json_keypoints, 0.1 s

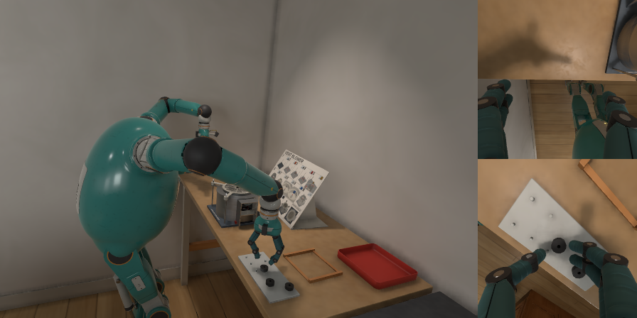R 346 -467 60, 1 0 -100, 71 -71 1, 33, tips 0 -25 146, 12 24 147, -12 25 147. L 339 256 217, 0 0 -100, -5 -100 0, 126, tips 0 75 146, 12 -74 147, -12 -74 147. Base. Camera -112 -1209 615, 40 88 -25, 92 -39 8
{"right": {"points": [344.7, -466.5, 180.4, 327.7, -447.9, 60.2, 365.0, -485.2, 60.7], "thumb": [0.0, -25.2, 145.8], "index": [11.5, 24.3, 146.6], "middle": [-11.5, 24.9, 146.9]}, "left": {"points": [338.5, 256.1, 336.9, 334.8, 182.7, 217.1, 342.7, 328.6, 216.6], "thumb": [0.0, 75.0, 145.7], "index": [11.5, -74.2, 146.6], "middle": [-11.5, -74.2, 146.8]}, "base": [0.0, 0.0, 0.000]}

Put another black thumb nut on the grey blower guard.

{"right": {"points": [344.7, -466.7, 178.2, 327.7, -448.2, 57.9, 365.1, -485.7, 58.5], "thumb": [0.0, -25.5, 145.8], "index": [11.5, 24.1, 146.5]}, "left": {"points": [338.5, 256.0, 336.9, 334.8, 182.9, 217.1, 342.7, 328.5, 216.7], "thumb": [0.0, 75.1, 145.7], "index": [11.5, -74.5, 146.6], "middle": [-11.5, -74.1, 146.9]}}
